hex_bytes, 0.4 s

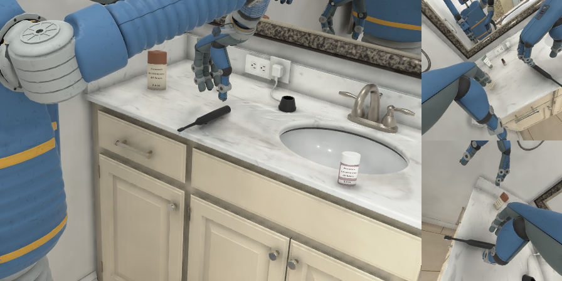R 43 709 1830, 5 100 0, -57 3 82, 68, tips 27 27 198, 37 121 200, 7 121 200, -22 122 194. L -244 627 1917, 0 100 0, -61 0 -79, 154, tips 26 17 196, 37 -167 198, 7 -168 200, -22 -169 194. Camera 825, 2 44 90, 100 -5 0

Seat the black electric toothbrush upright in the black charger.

7EE8809AC7F87E752D9198007D88068008118008017FB7FF8008008007FB801801800800800000800800800800800800800800800800800800
